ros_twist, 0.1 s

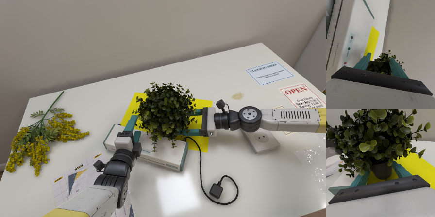R 736 188 74, 41 88 -26, 91 -42 0, 80. L 732 362 136, 90 -31 -31, 30 -10 95, 66. Camera 343 293 678, 63 -7 -77, -24 -96 -10

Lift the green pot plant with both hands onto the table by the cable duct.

right_twist: {linear: {x: 0.006, y: 0.011, z: 0.004}, angular: {x: 0.00, y: 0.00, z: 0.00}}
right_gripper: {position: 0.080}
left_twist: {linear: {x: 0.008, y: -0.006, z: -0.013}, angular: {x: 0.00, y: 0.00, z: 0.00}}
left_gripper: {position: 0.066}
